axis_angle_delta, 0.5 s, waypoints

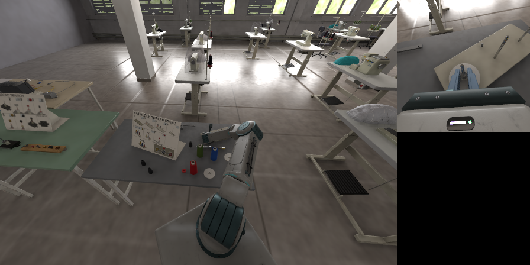R 672 -339 49, 60 -48 -65, -63 -78 -1, 17. Base. Head -27 44. Camera -3 112 867, 64 -33 -70, -46 -89 0

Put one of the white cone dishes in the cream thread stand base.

position: 0.0 0.0 -1.0; rotation: -0.19 -0.15 0.97 0.4; gripper: 4.3
base: 0.0 0.0 0.0
head: 0.1 0.0
